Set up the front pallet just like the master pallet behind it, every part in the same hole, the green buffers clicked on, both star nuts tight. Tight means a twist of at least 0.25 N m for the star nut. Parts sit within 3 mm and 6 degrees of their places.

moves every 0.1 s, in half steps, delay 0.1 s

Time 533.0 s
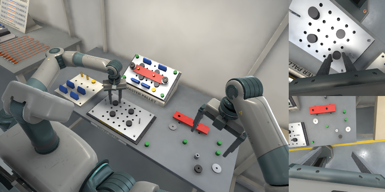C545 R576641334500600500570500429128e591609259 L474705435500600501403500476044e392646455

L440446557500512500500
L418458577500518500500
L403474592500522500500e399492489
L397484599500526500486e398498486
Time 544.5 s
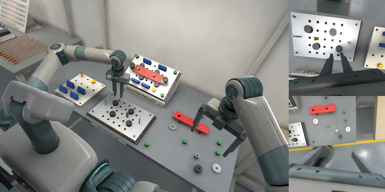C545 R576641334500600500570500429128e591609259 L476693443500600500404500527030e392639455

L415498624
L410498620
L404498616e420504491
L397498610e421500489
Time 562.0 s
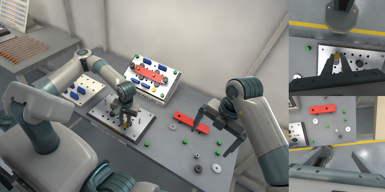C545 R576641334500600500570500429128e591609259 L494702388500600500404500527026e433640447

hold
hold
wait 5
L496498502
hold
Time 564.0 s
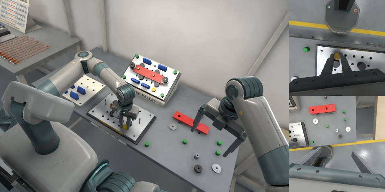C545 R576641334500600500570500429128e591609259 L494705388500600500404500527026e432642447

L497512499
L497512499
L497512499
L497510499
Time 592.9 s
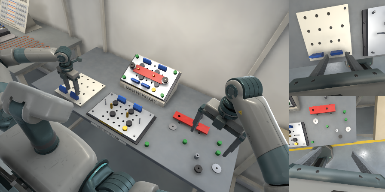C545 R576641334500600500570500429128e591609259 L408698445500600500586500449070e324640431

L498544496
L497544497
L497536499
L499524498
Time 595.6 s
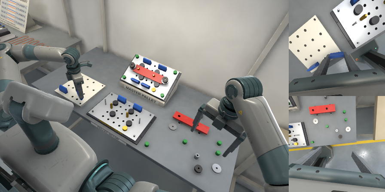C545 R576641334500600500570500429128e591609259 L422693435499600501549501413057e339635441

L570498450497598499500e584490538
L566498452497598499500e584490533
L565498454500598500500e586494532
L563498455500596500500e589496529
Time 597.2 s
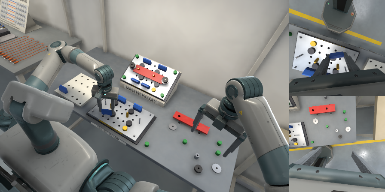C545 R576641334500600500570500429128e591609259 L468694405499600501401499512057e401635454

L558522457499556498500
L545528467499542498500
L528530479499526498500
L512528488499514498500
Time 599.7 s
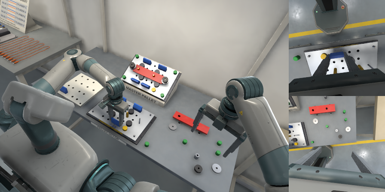C545 R576641334500600500570500429128e591609259 L481704396500600500414500552057e417644452

L496508500
hold
L496504500
hold
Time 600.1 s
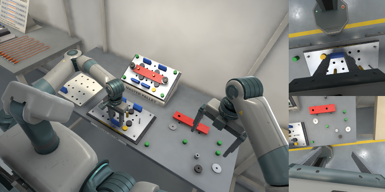C545 R576641334500600500570500429128e591609259 L481705396500600500414500552057e417644452

hold
L496502500501500502510
L494500502501500502509
hold
hold
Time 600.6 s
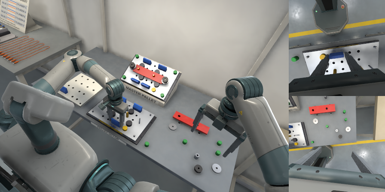C545 R576641334500600500570500429128e591609259 L480705397500600500414500552066e417644452

hold
hold
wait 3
L496480500
L494460501e494466501
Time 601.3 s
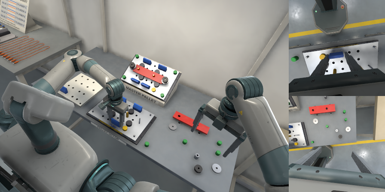C545 R576641334500600500570500429128e591609259 L480705397499600500414499552066e417644452

L486444508e480458504
L472442516
L443454534
L414468553
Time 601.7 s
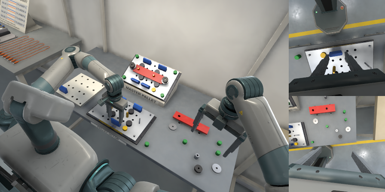C545 R576641334500600500570500429128e591609259 L478697398500600500414500552066e412637453

L393480566
L383488573500500500504
L380494574
L377496573
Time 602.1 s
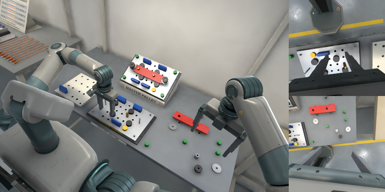C545 R576641334500600500570500429128e591609259 L464694407500600500414500552070e395637455

L377498573
L376498576
L376498576
L376498576e344512448
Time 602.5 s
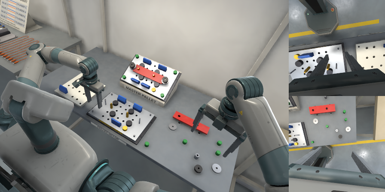C545 R576641334500600500570500429128e591609259 L445694420500600500414500552070e367640452

L378498575e352510440
L378498575e362508434
L378498575e373506429
L378500575
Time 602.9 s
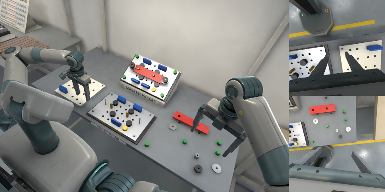C545 R576641334500600500570500429128e591609259 L422694434500600500414500552070e336642440

L378500575
L380502574
L383504573
L392506567
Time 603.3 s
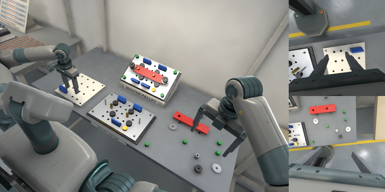C545 R576641334500600500570500429128e591609259 L403694446500600500414500552070e320644428

L407510558
L424516546
L450520530
L472520516
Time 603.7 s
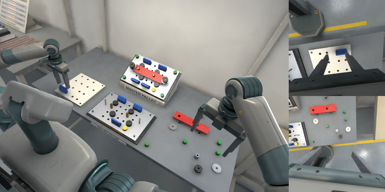C545 R576641334500600500570500429128e591609259 L388696456500600500414500552070e312645420

L487514506
hold
L497502499
hold
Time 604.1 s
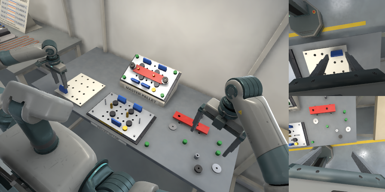C545 R576641334500600500570500429128e591609259 L386698457500600500414500552070e311645419

hold
hold
L501498497
L503498497
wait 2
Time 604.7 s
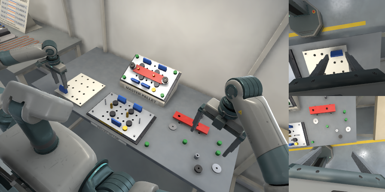C545 R576641334500600500570500429128e591609259 L386699457500600501414500552070e311645419

hold
hold
L499514498
L499530498
L497542499498498501500
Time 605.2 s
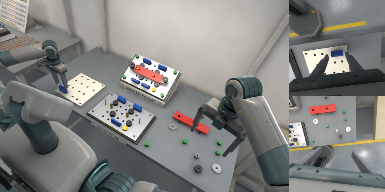C545 R576641334500600500570500429128e591609259 L386700457500600501414500552070e311646419

L497544499
L499534498
L498524496
L499512498
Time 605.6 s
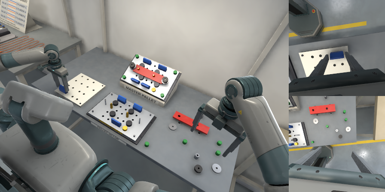C545 R576641334500600500570500429128e591609259 L386706457499600499414500551070e311647419

L499504498
hold
L499498498502500499460
L499498498502500499460
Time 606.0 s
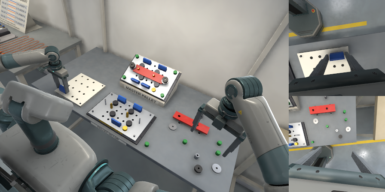C545 R576641334500600500570500429128e591609259 L386708457499600500414500551070e311647419

L499498498500500500460
L499498498500500500490
L499498498500500500490
L499498498500500500490
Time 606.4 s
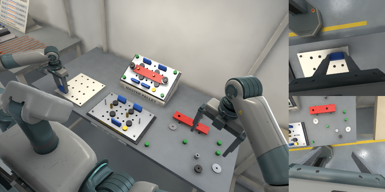C545 R576641334500600500570500429128e591609259 L386708457500600500414500551057e311647418

hold
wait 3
L499478498
L503458497500498500500
L517436488500484500500
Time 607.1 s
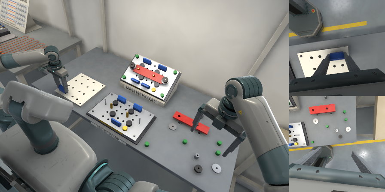C545 R576641334500600500570500429128e591609259 L386706457500600500414500551057e311647418

L535428476500468500500
L560436458500446500500e538486538
L581452445500428500500e550486550
L589468439500414500500e560488557
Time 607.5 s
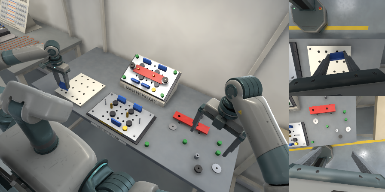C545 R576641334501600500570500429128e591609259 L394695452500600500404500528057e316645424

L589480439500406500500e564488557
L583488444500402500500e563488553
L578494444500400500500
L575496448499400498500
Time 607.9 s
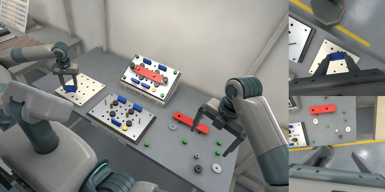C545 R576641334501600500570500429128e591609259 L406693444499600501402499482057e323643431

L574498448499402498500
L571498452499402498500
L569498453500402500500
L569498453500400500500
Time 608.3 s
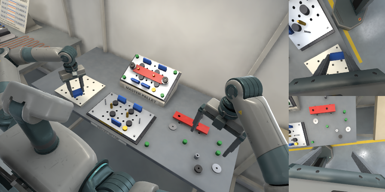C545 R576641334501600500570500429128e591609259 L420693435500600500431500428057e337641440

L569498453500400500500e577482541
L569498453500400500500e578478538
L569498453499402498500
L571498452499402498500
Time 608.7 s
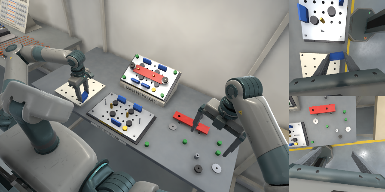C545 R576641334501600500570500429128e591609259 L431693428499600500480500402057e350638447

L570500450499402498500
L574500448500400500500
L577500447500402500500
L581502445500404500500
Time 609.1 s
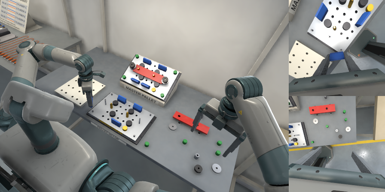C545 R576641334501600500570500429128e591609259 L443693420499600500535501406057e366635451

L583506444499408498500e614476516
L579510446499416498500e611480510
L574514448499428498500e599482507
L561522456499444498500e587496504
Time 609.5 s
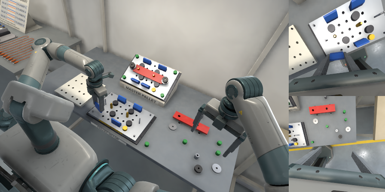C545 R576641334500600500570500429128e591609259 L457694411499600500574501433057e384631454

L548528466499458498500
L530528478501474497500
L514526487
L504518494
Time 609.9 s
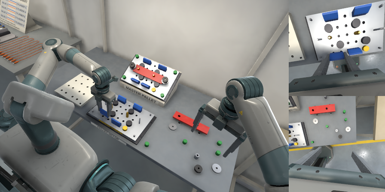C545 R576641334500600500570500429128e591609259 L463699407500600500585500448057e393631454

L499510498500498500500
L497502499
hold
hold
